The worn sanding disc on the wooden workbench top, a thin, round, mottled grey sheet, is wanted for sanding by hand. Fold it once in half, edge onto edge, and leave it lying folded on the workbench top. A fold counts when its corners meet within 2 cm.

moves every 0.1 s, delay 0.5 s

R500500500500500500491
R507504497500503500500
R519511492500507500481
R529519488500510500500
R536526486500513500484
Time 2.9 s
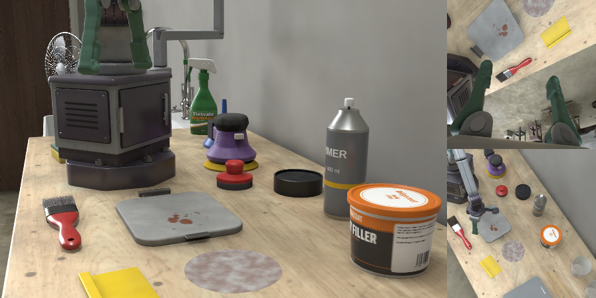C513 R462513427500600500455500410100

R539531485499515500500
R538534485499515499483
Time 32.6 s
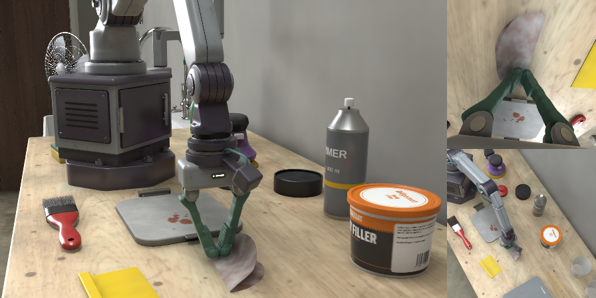C513 R496573412504600501404504473000

hold
hold
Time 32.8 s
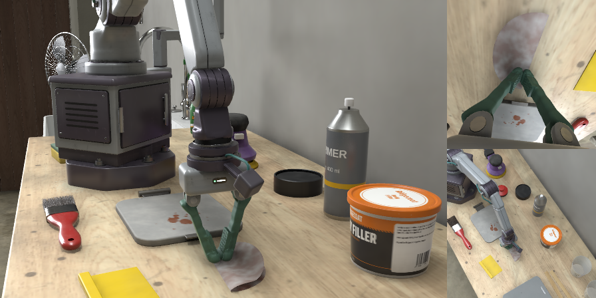C513 R496574411504600501404504473000

hold
R498504502500500502500
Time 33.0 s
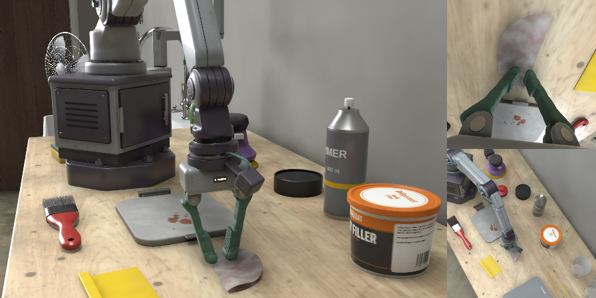C513 R496573411505600501404505473018

R498504501499500504500
R498504501
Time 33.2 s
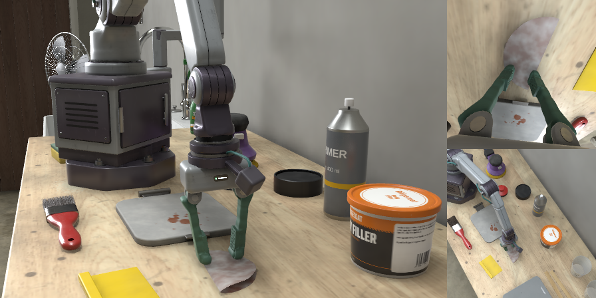C513 R496573411504600501404504473027

R498504501500500501496
hold
hold
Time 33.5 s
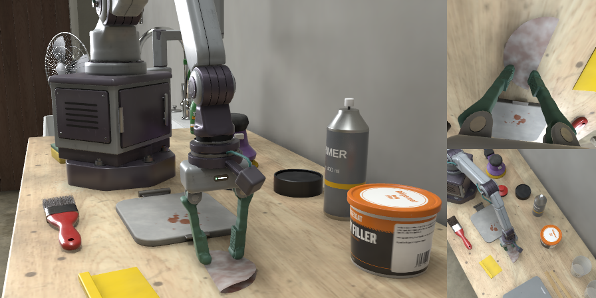C513 R496573411504600501404504473027

hold
hold
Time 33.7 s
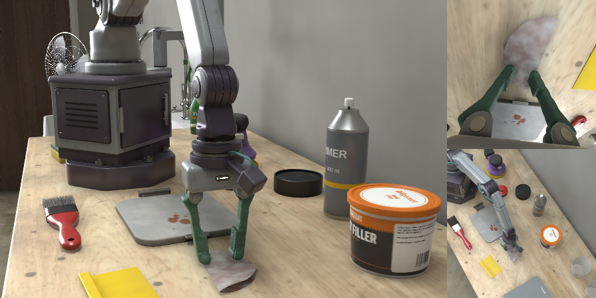C513 R496573411501600500404501473027

hold
R499494502
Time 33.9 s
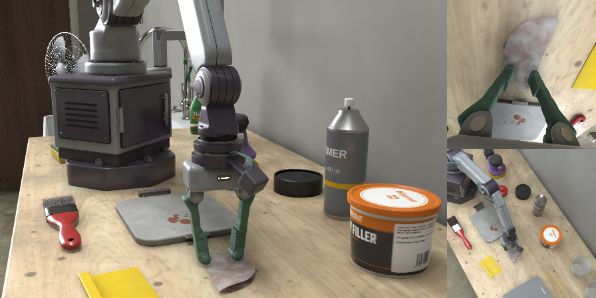C513 R496573411500600499404500473026

R499483502
R497470505
R494465509
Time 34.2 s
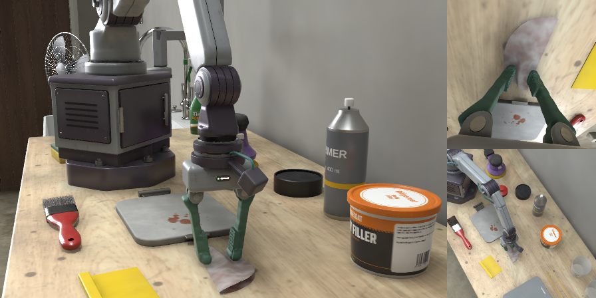C513 R496573411500600499404500473024

R495477506
R498492502
hold
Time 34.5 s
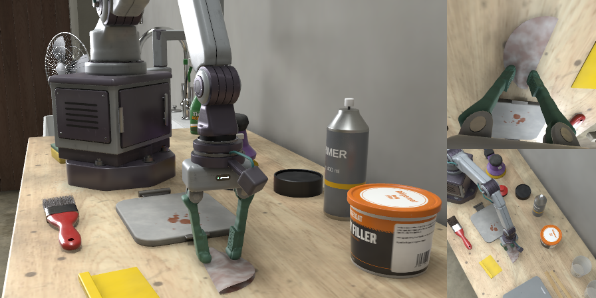C513 R496573411500600500404500473023

hold
hold
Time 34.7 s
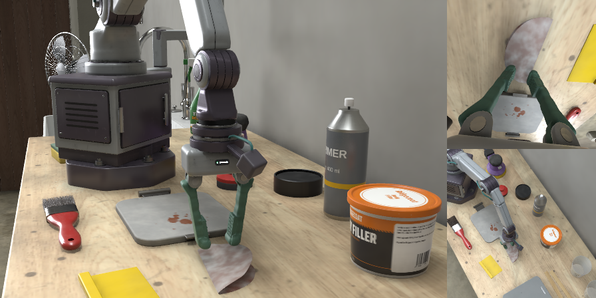C513 R495566412500600499404500473023

hold
R505505480500501500504
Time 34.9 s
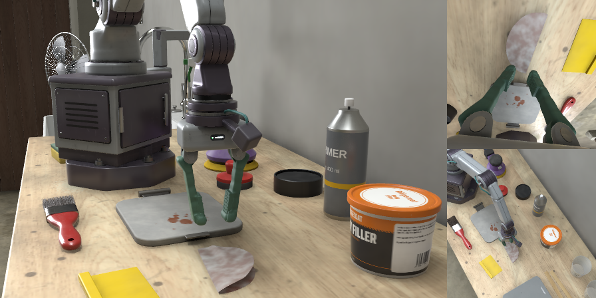C513 R494561414501600499404500473023

R510512462500502500500
R510520463
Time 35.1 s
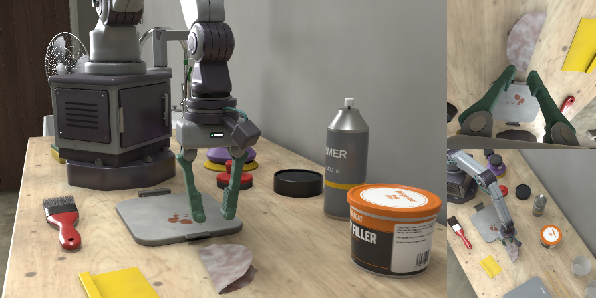C513 R494560414501600500404500473023

R509525474
R508525486
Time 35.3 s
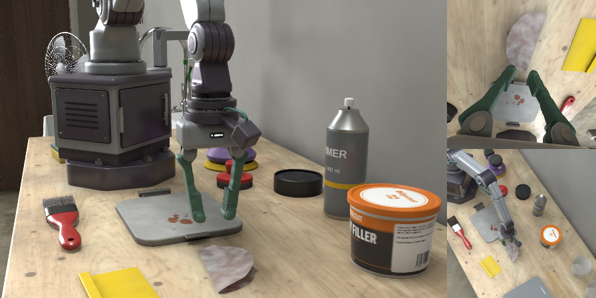C513 R494560414500600500404500473023

R506521495
R504513499
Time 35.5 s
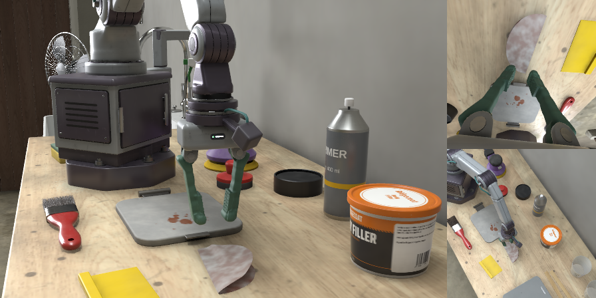C513 R494561413500600500404500473024

R502506500
R500503500500500500496
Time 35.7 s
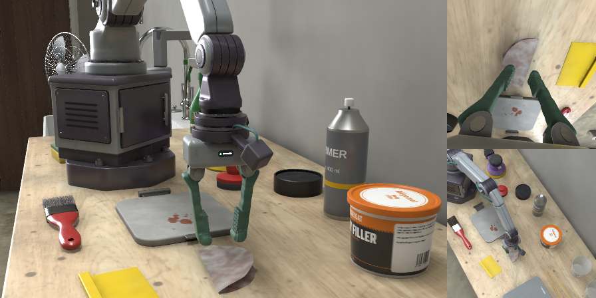C513 R497565402500600500403500475027

hold
hold
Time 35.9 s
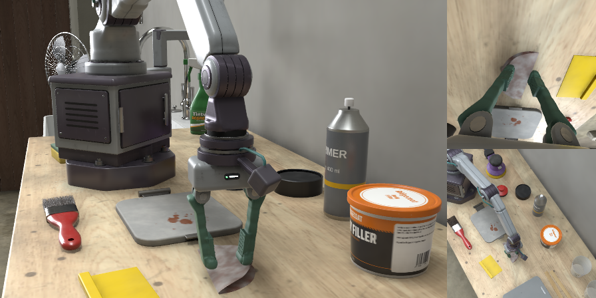C513 R499570399500600500403500475027

R500503501
hold
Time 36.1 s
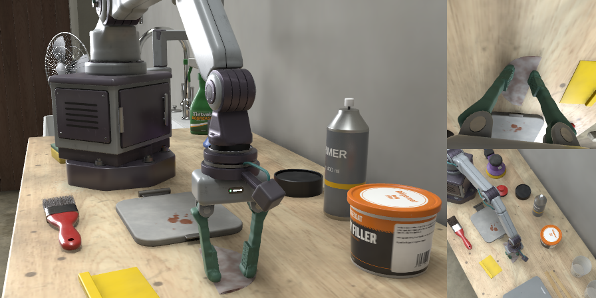C513 R500574399500600500403500475027

hold
R500493501
